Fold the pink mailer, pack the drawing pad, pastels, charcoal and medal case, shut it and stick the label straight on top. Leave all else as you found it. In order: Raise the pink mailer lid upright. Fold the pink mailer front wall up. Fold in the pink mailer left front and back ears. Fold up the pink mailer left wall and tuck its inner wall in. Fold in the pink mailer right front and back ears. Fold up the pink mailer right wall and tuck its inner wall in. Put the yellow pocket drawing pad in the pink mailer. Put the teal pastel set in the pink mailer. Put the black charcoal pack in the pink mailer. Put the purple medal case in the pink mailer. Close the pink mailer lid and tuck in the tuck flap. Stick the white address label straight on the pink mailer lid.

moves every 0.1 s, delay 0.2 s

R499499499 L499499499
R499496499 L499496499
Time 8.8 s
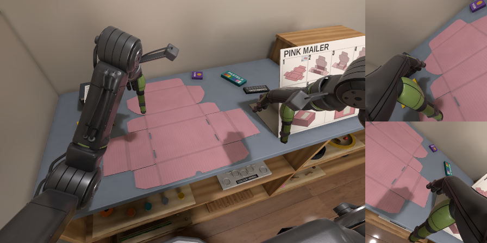C548 R561584326500600500469500595096t515488623i521606624m504606625r487607622l472604602e621579272 L468581350500600500531500405096t515512623i521394624m504394625r487393622l472396602e443587284 E482547

R499490499e500492499 L499490499e501491500
R500482499e499484499 L500482499e501482500
R499475499e500479500 L500476499e501477501
R499474499e500477502 L499474499e501476502
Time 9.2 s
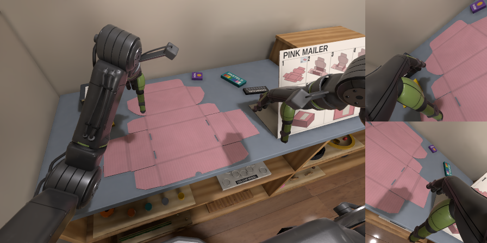C548 R561583326500600500469500595096t515488623i521606624m504606625r487607622l472604602e621580272 L468581350500600500531500405096t515512623i521394624m504394625r487393622l472396602e443588284 E482547

R499476499e500478501 L499476499e501478501
R499478499e500481500 L500479499e501479500
R499479499e500481499 L500479499e501480500
R499482499e499484498 L499481499e500482499
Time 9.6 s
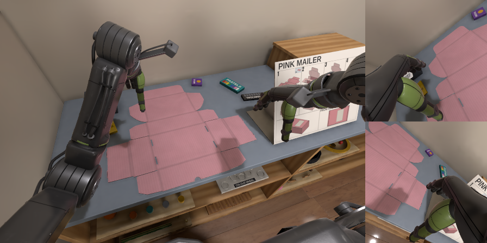C548 R561582326500600500469500595096t515488623i521606624m504606625r487607622l472604602e622579273 L468579350500600500531500405096t515512623i521394624m504394625r487393622l472396602e443587285 E482547

R499488499e498490496 L499488499e500487498
hold
hold
hold
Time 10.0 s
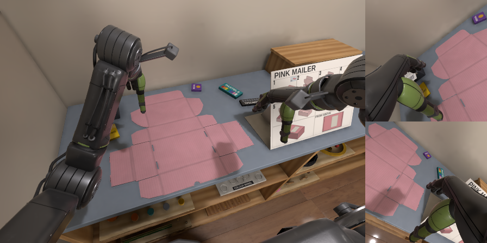C548 R561584326500600500469500595096t515488623i521606624m504606625r487607622l472604602e621580272 L468581350500600500531500405096t515512623i521394624m504394625r487393622l472396602e443587284 E482547

hold
hold
B499498500
B496489500
B491477500
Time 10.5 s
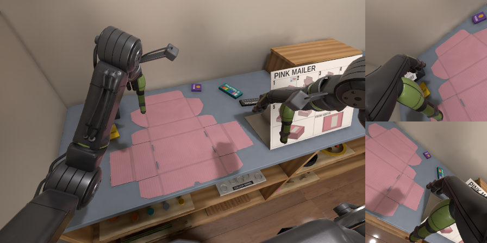C548 R561584326500600500469500595096t515488623i521606624m504606625r487607622l472604602e621579272 L468581350500600500531500405096t515512623i521394624m504394625r487393622l472396602e443587284 E482547

B486466501
B482458501
B479452500
B479450500
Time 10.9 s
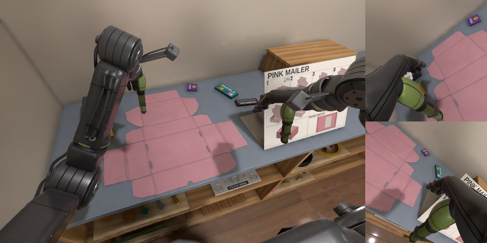C548 R561584326500600500469500595096t515488623i521606624m504606625r487607622l472604602e623580271 L469581350500600500531500405096t515512623i521394624m504394625r487393622l472396602e445587284 E482547

B480453501
B482458501
B486466500
B490476500
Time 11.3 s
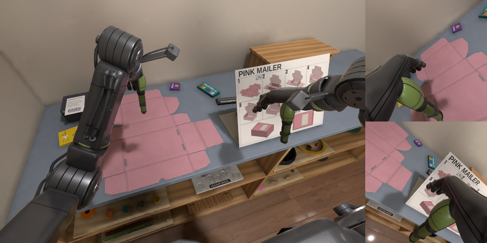C548 R560584326499600500469500595096t515488623i521606624m504606625r487607622l472604602e620580272 L468581350499600500531500405096t515512623i521394624m504394625r487393622l472396602e442587284 E482547

B495488500
hold
hold
hold
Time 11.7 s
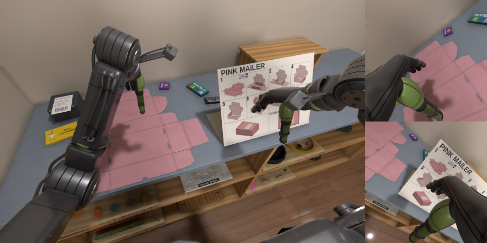C548 R559584326499600500469500595096t515488623i521606624m504606625r487607622l472604602e620579272 L467581350499600500531500405096t515512623i521394624m504394625r487393622l472396602e441587284 E482547

hold
hold
hold
hold
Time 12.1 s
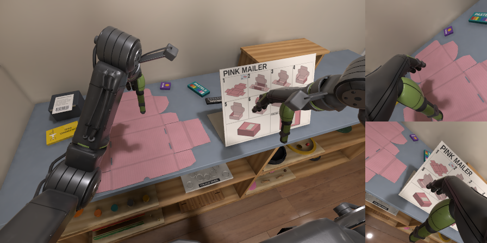C548 R561584326500600500469500595096t515488623i521606624m504606625r487607622l472604602e622579272 L468581350500600500531500405096t515512623i521394624m504394625r487393622l472396602e443587284 E482547

hold
L499499499 E504502
E523509
R500499499 E548519
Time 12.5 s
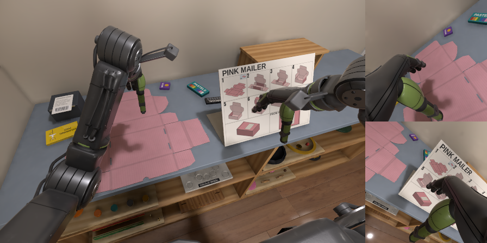C548 R560584326500600500469500595096t515488623i521606624m504606625r487607622l472604602e621579272 L468581350500600500531500405096t515512623i521394624m504394625r487393622l472396602e443587284 E482547

E566526
E563524
hold
hold
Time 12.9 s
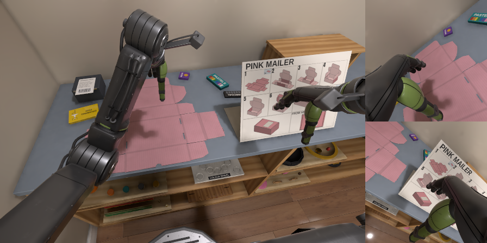C551 R576583317500600500485500599096t515488623i521606624m504606625r487607622l472604602e627578253 L488580355499600500516500401096t515512623i521394624m504394625r487393622l472396602e453585294 E492551

hold
hold
hold
hold
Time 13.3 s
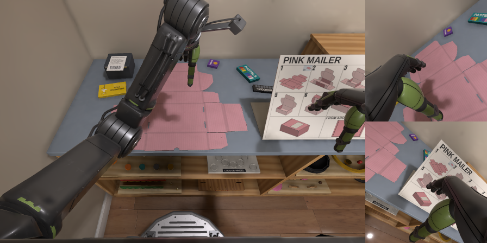C554 R588581306500600500499500600096t515488623i521606624m504606625r487607622l472604602e629577236 L506579356500600500501500400096t515512623i521394624m504394625r487393622l472396602e463584301 E500554

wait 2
Li499500500m500510500r500504501
Li497500500m500534493r500524499l501512505
Li495500500m501554471r501557481l505543504
Li495500500m502547457r502558455l507562480
Lm502524463r503535451l505547456
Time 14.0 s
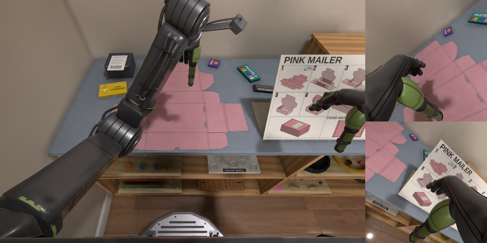C554 R588581306500600500499500600096t515488623i521606624m504606625r487607622l472604602e629577236 L506579356500600500501500400090t515512623i519394624m504420621r487412622l473405606e463584301 E500554

Lm501507482r501509470l502519459
Lm500502493l500501478
Lm500500495r500500498l501500495
Lr500500498l501500498
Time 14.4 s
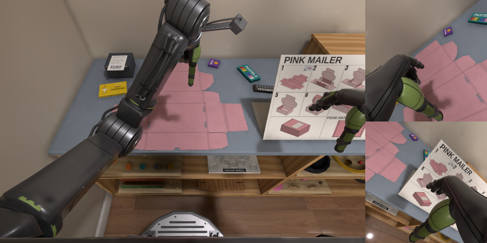C554 R588581306500600500499500600096t515488623i521606624m504606625r487607622l472604602e629577236 L506579356499600500501500400072t515512623i515395624m506456579r490460571l478462565e463584301 E500554

Ll501500498
Lr500500498
Lr500500498
Ri499500500m500495500r500499500 Ll500499499
Ri497500500m500471496r500482501l500495503
Ri496500500m501447477r501452490l503467506 Lr500499499
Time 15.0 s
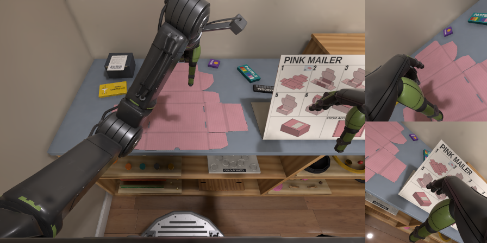C554 R588581306500600500499500600096t515488623i521606624m504606625r487607622l472604602e629577236 L506579356500600500501500400072t515512623i515395624m506456574r490461568l479462560e463584301 E500554

Ri495500500m502449460r502439461l507440489
Rm502472457r502459450l507445459
Rm501491473r501485464l502474455
Rm500499490r501498482l501496474
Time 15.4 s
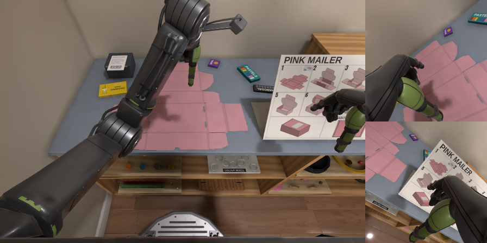C554 R588581306500600500499500600076t515488623i517605624m505552601r488555607l476566607e629577236 L506579356500600500501500400072t515512623i515395624m506456574r490460567l479461559e463584301 E500554

Rm500499497l500501491
Rr500501496l501500496
Rr500500498
Rr500500499
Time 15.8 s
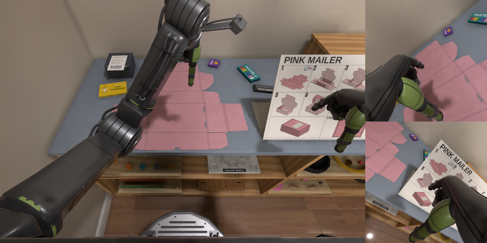C554 R588581306500600500499500600072t515488623i515605624m506544575r490540568l479539562e629577236 L506579356500600500501500400072t515512623i515395624m506456574r490460566l479461559e463584301 E500554

hold
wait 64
Le495497503
Le485492508
Le479488510
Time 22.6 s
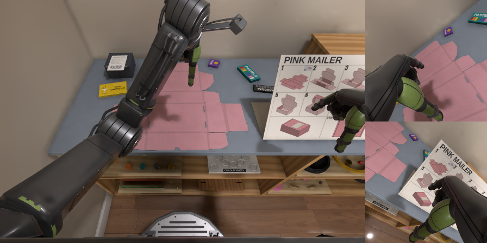C554 R588581306500600500499500600072t515488623i515605624m506543574r490540566l479539560e629577236 L507579356500600500501500400072t515512623i515395624m506456574r490460566l479461559e463584301 E500554

Le479485510
Le481485509
hold
hold
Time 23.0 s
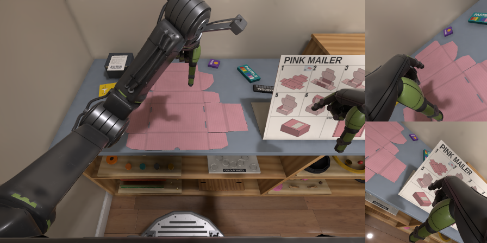C554 R588581306500600500499500600072t515488623i515605624m506543574r490540566l479539560e629577236 L507579356499600500501500400072t515512623i515395624m506456574r490460566l479461559e455579305 E500554

hold
hold
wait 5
R492504512499499500500 L486509507502505499500e473500501
R485510524499498500500 L474520515504511499500e448499500
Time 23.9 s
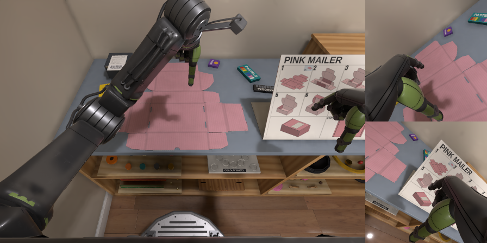C554 R588581306500600500499500600072t515488623i515605624m506543574r490540566l479539560e629577236 L507578356500600500501500400072t515512623i515395624m506456574r490460566l479461559e452577306 E500554

R481512521499498499500 L467523518504513498500e445503495
R482512511499498500500 L469522517503512497500e458510490
R485511505499498500500e506464503 L477517512503510498500e472511490
R487510503499499500500e503482508 L485511507503507499500
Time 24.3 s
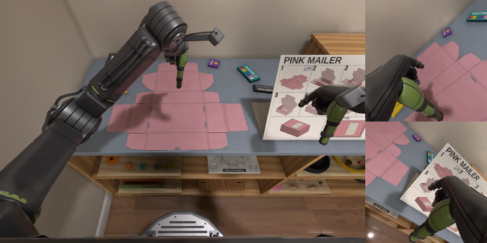C554 R583586313500600498497502600072t515488623i515605624m506543574r490540566l479539560e633565239 L498586362501600504488504401072t515512623i515395624m506456574r490460566l479461559e435578305 E500554

R487510502499499500500e496516516 L487508506502505499500
R485510503499498501500 L486509506501505499500
R484512506498498500500 L484510508502506499500
R477518513497497499500 L478516511503508499500
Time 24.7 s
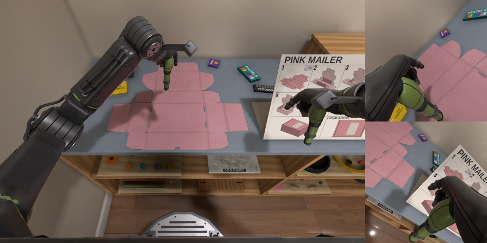C554 R577591315501600495495505600072t515488623i515605624m506543574r490540566l479539560e634560244 L490592367504600507477508403072t515512623i515395624m506456574r490460566l479461559e426581302 E500554

R471524520497496499500 L472522515504511498500
R470525526497495499500 L468524517504512497500
R472525530496495499500 L467523516504513498500
R477524532496496499500 L468523515505513498500
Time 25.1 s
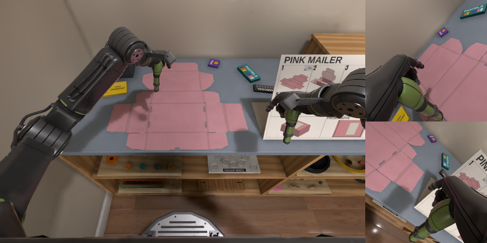C554 R568599321501600491490509599072t515488623i515605624m506543574r490540566l479539560e626576257 L481599372506599511464512407072t515512623i515395624m506456574r490460566l479461559e418585297 E500554

R481522535497496500500 L469523514505512498500
R485520538497496500500 L468523514504512498500
R489518541497496499500 L468523514504513498500
R492517543497496499500 L467524515505513498500
